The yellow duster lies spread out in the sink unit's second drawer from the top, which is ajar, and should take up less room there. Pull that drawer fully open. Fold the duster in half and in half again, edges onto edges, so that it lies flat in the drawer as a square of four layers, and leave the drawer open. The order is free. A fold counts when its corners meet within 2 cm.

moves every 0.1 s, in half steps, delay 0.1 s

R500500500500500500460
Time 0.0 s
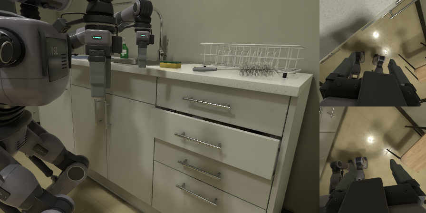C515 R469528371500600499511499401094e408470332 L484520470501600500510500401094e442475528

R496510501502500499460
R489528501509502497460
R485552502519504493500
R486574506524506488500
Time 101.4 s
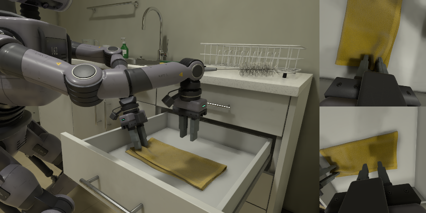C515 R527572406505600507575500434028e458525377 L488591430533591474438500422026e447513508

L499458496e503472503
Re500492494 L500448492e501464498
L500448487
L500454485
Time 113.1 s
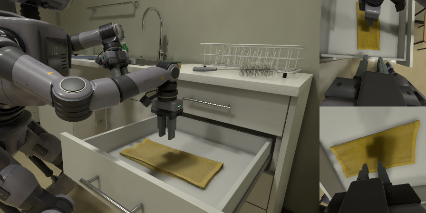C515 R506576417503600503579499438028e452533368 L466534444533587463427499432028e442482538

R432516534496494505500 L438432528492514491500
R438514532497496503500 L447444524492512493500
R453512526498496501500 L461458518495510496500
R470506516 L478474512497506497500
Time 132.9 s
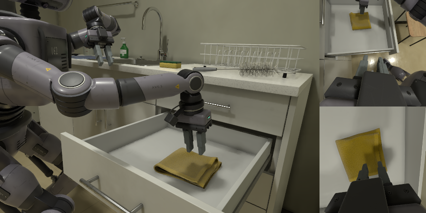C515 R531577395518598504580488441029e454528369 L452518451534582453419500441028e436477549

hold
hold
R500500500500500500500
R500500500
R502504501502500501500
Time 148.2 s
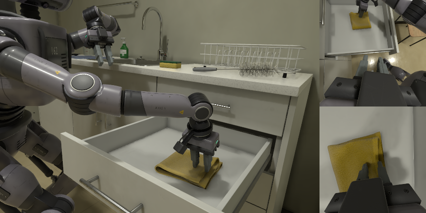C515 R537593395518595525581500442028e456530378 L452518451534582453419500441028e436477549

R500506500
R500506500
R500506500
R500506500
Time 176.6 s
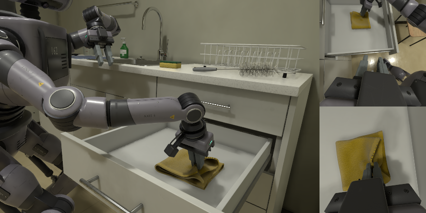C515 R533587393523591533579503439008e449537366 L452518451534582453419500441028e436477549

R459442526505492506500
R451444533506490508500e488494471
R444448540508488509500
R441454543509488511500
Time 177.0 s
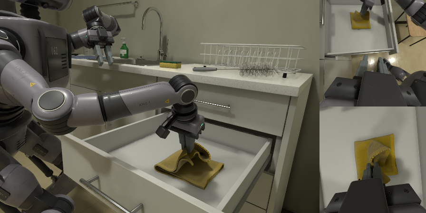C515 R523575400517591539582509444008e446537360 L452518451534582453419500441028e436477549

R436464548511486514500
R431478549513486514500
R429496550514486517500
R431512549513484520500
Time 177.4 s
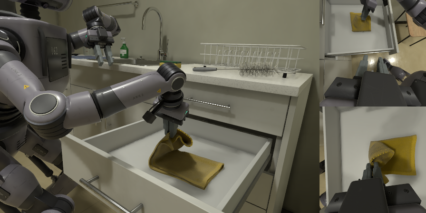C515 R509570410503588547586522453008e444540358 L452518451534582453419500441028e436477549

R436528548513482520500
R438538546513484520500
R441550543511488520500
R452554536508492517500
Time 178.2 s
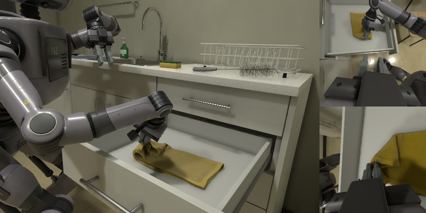C515 R489586425477579557584546470008e439550363 L452518451534582453419500441028e436477549

hold
hold
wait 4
R501494498497504491500
R501490498491506481500
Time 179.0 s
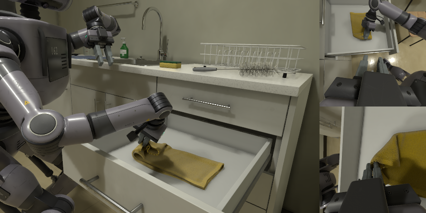C515 R490586425478580557584545470008e438550362 L452518451534582453419500441028e436477549

R501488496488508476500
R503488497487510473500
R503486497486512469500
R502484499486512469500
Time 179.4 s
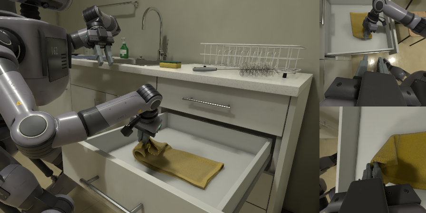C515 R490583424497587550589525461008e434550356 L452518451534582453419500441028e436477549

R501484496486510469500
R503486497486510469500
R501490498488510469500
R500494500488510469500
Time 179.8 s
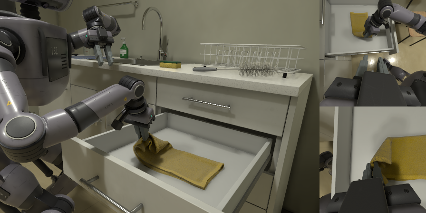C515 R490580424522589539588499453008e431550352 L452518451534582453419500441028e436477549

R500496500489510467500
R500500500491510468500
R501502498491510468500
R500504500491510468500
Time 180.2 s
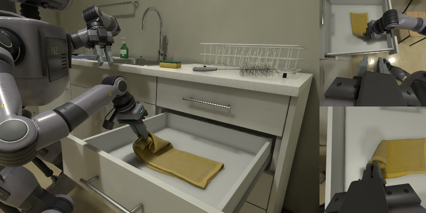C515 R490579424545584530582475448008e427552350 L452518451534582453419500441028e436477549

R499502502491510466500
R499502502491510468500
R498502499493510473500
R498500499494506479500
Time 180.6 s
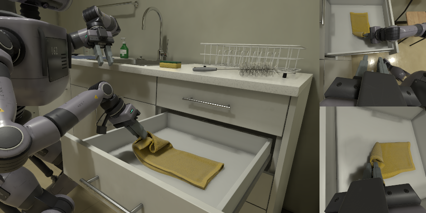C515 R490580424565573521570453446007e422556351 L452518451534582453419500441028e436477549

R500500500498504487500
R502500501499502496500
R500500500500500500500
hold
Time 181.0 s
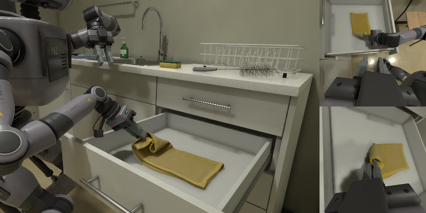C515 R490580424571568518565447445007e421557352 L452518451534582453419500441028e436477549

hold
hold
R491504508500498513500
R481508513503496524500
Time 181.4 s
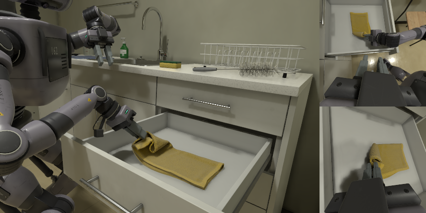C515 R490580424570569518565448446007e422557352 L452518451534582453419500441028e436477549

R479512515506494531500
R481516513507494533500
R484522512507494533500
R486524511507494533500
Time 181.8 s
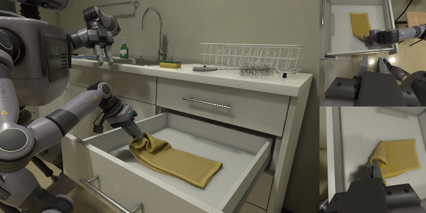C515 R486583427552582523577466446007e425556354 L452518451534582453419500441028e436477549

R489522509508496529500
R491518508505498524500
R495510503502498513500
hold
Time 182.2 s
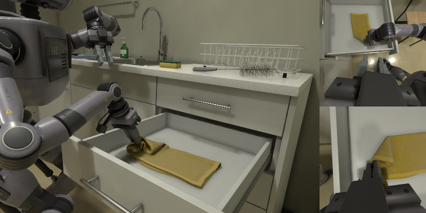C515 R483588429534590529584485447008e427556356 L452518451534582453419500441028e436477549

R500500500502500501500
hold
hold
hold
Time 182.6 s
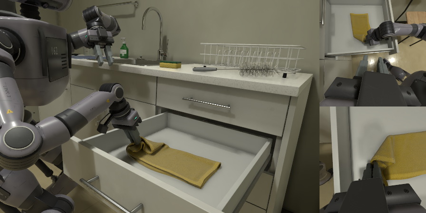C515 R483588429534589529584486447008e427556356 L452518451534582453419500441028e436477549

hold
R498502499
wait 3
R500500500498500499526
hold
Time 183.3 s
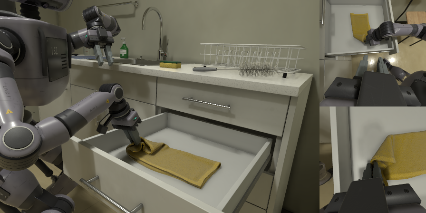C515 R483588429534590529583485447008e427556356 L452518451534582453419500441028e436477549

R500500500500500500500
hold
R500500500
hold
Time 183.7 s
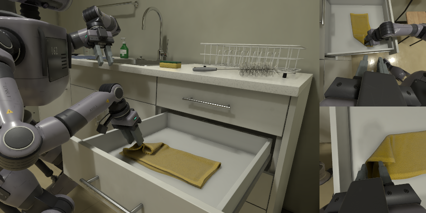C515 R483588429534590529584485447034e427556356 L452518451534582453419500441028e436477549

hold
hold
hold
hold
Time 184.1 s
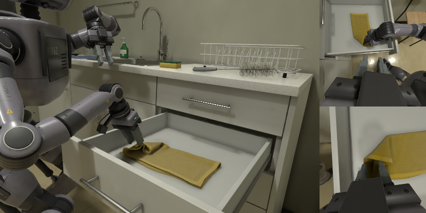C515 R483588429534590529583485447034e427556356 L452518451534582453419500441028e436477549

R500488500
R502464499
R509446497498502501500
R518442495495504503500
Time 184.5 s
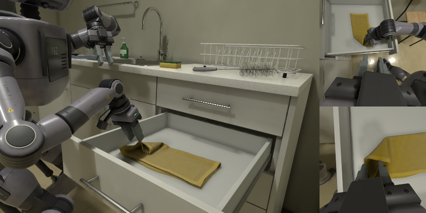C515 R485580429534590527583485446034e430554356 L452518451534582453419500441028e436477549

R522446496495506503500
R522454496494508505500
R516468496495506503500
hold
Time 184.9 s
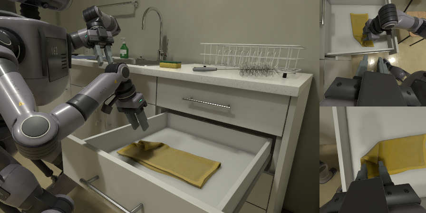C515 R488572428533592523581485443034e437550360 L452518451534582453419500441028e436477549

hold
hold
hold
R500500500
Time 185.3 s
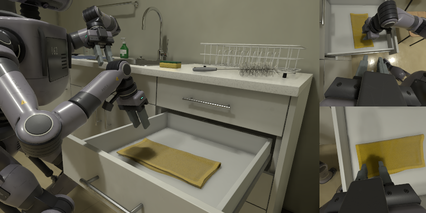C515 R489571428533592523581485443034e437550360 L452518451534582453419500441028e436477549

hold
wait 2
R519502485501500502492
R539506466
R557508448503500505500
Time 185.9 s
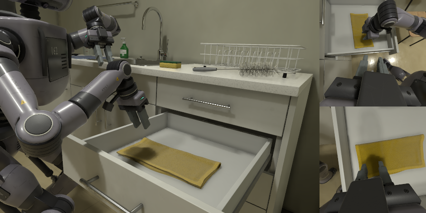C515 R491572426532592523581486443034e437549358 L452518451534582453419500441028e436477549

R568510439505500506500
R574510434505500506500
R571514435505500506500
R571518435505500506500
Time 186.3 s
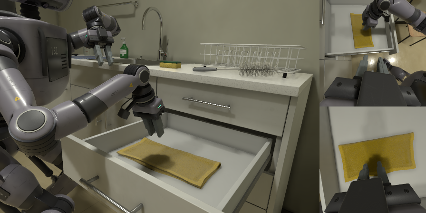C515 R507575410528592526582492443026e438545356 L452518451534582453419500441028e436477549

R571522435503500505500
R572526434503502503500
R569530437505502504500
R564532440505500504500
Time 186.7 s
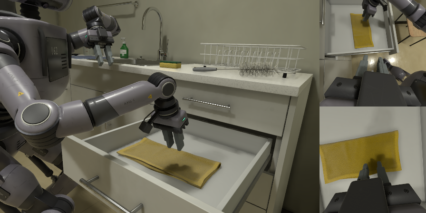C515 R520579398525592529581496442026e442542358 L452518451534582453419500441028e436477549

R560532445503500503500
R545526459
R531518472502500501500
R515510486
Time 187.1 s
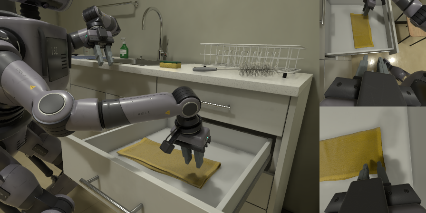C515 R532586386522592532581500442026e448537364 L452518451534582453419500441028e436477549

R505502497
hold
hold
hold
R499516502500502500500
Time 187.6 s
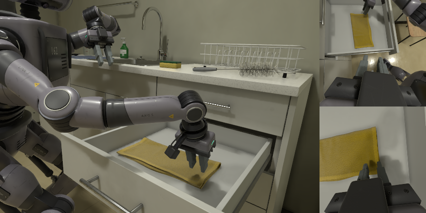C515 R533586386523592532581500442026e449537365 L452518451534582453419500441028e436477549

R501530504
R501534504
R501526504
R499518502
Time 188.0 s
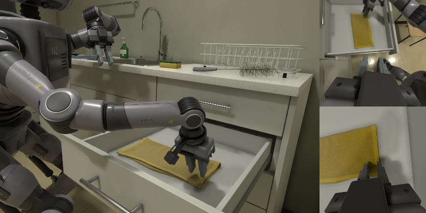C515 R533592386523592532581500441026e449539366 L452518451534582453419500441028e436477549

R499514502
R500512500
R500510500
R500506500
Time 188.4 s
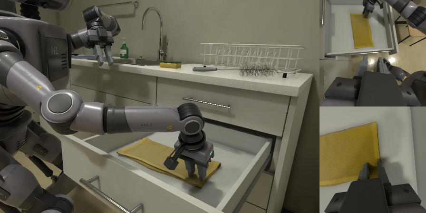C515 R532595387523592532581500441026e449539367 L452518451534582453419500441028e436477549

hold
hold
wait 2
R500502500499500502490
R500502500501500502490
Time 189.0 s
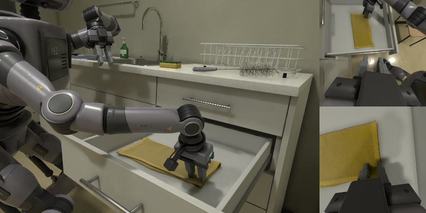C515 R532595387523592532581500441026e449539367 L452518451534582453419500441028e436477549

R500502500501498502490
R500502500502500501492
R502502501500500500492
R500502500500500500492
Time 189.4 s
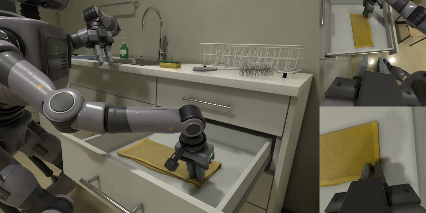C515 R533595387522592532581501442005e449539368 L452518451534582453419500441028e436477549

R500500500500500500493
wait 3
R500502500
hold
hold
R500494500493502494500
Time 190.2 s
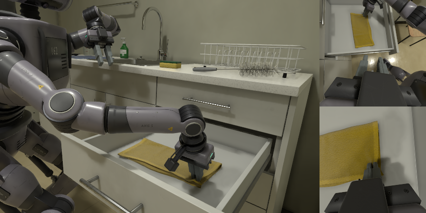C515 R532595386522592532581501441005e449539368 L452518451534582453419500441028e436477549

R500486500489506488500
R500484500487508486495
R501482502487508486500
R501488502
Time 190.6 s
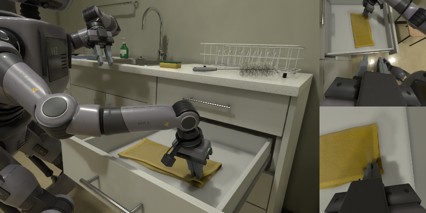C515 R533592387530592524578490439005e445542363 L452518451534582453419500441028e436477549

hold
hold
hold
hold
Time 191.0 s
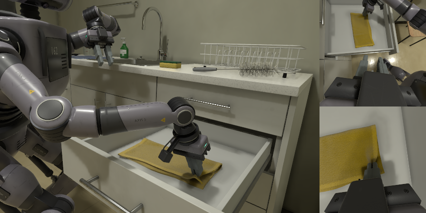C515 R533591387532592522577487438003e445542362 L452518451534582453419500441028e436477549

hold
R500500500501500498520
hold
hold
hold
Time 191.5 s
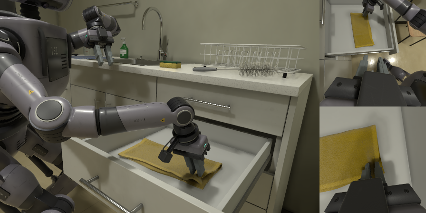C515 R533591387533592522577487438023e444542362 L452518451534582453419500441028e436477549

hold
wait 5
R501496498501498502500
R504486495506494508500
R506478495511492512500
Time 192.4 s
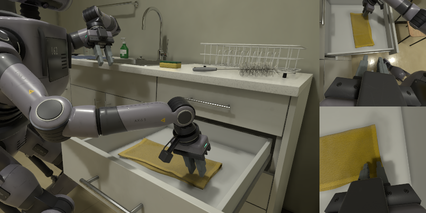C515 R533590386529592526579492440023e446541363 L452518451534582453419500441028e436477549

R504478495513492512500
R503484497510494509500
R501492498
R499498502499500502500
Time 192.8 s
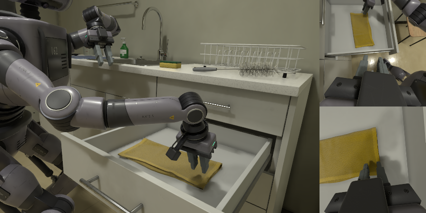C515 R534587386523592532581499442023e449536365 L452518451534582453419500441028e436477549

hold
hold
R502514501
R502528501502500501500
